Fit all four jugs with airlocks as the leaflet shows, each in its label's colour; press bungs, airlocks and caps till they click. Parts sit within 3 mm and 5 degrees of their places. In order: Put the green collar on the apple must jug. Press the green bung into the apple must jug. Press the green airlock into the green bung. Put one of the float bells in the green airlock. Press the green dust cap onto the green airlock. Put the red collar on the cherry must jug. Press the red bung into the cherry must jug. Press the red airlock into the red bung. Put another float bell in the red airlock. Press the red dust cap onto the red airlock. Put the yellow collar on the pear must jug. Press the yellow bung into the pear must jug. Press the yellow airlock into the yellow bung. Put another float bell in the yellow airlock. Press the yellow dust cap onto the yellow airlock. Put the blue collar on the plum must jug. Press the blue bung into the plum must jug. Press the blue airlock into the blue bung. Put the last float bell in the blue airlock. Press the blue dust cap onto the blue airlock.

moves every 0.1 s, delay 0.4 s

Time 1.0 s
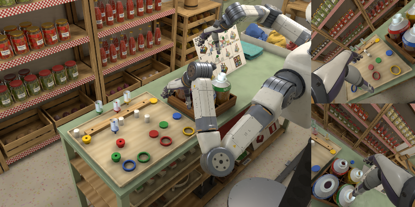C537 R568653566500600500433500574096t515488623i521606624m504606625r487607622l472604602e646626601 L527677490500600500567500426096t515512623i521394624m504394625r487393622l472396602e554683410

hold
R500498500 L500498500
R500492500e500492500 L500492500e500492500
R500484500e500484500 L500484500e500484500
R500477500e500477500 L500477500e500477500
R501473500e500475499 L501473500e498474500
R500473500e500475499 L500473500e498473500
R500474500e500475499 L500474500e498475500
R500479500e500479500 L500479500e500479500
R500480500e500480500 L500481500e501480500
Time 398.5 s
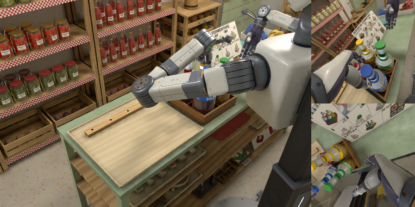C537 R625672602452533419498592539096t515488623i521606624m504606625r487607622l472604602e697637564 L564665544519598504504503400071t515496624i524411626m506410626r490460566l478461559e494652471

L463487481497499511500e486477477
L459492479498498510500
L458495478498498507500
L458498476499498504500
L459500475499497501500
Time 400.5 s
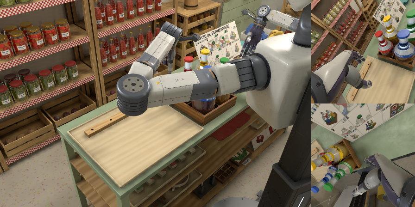C537 R625672602452533419498592539096t515488623i521606624m504606625r487607622l472604602e697637564 L516651517500600500513500401071t515496624i524411626m506410626r490460566l479461560e486618418

hold
hold
hold
hold
hold
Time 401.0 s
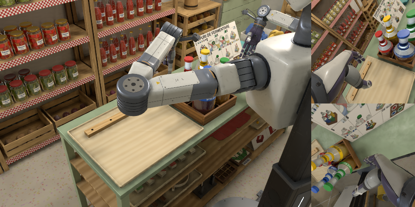C537 R625672602452533419498592539096t515488623i521606624m504606625r487607622l472604602e697637564 L516651517500600500513500401071t515496624i524411626m506410626r490460566l479461560e486618418

hold
hold
hold
hold
hold
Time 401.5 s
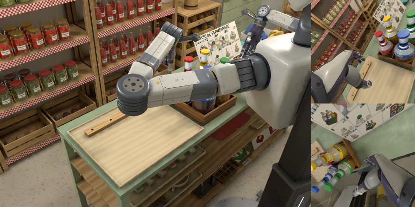C537 R625672602452533419498592539096t515488623i521606624m504606625r487607622l472604602e697637564 L516651517500600500513500401071t515496624i524411626m506410626r490460566l479461560e486618418

done
